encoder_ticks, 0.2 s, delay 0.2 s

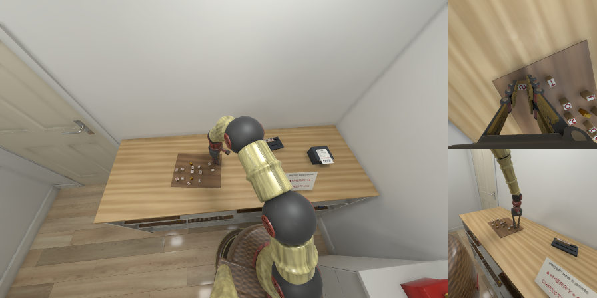R joints -38 38 34 74 0 34 -44, 531 396 895, 0 0 -100, -99 14 0, 19. Torso joints 355. Base. Camera 47 217 1833, 53 14 -84, 26 -96 0
1612,2480,2431,2887,2047,2440,1551,19,355,0,0,2048

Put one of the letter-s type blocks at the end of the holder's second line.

1631,2443,2424,2908,2047,2463,1514,13,355,0,0,2048
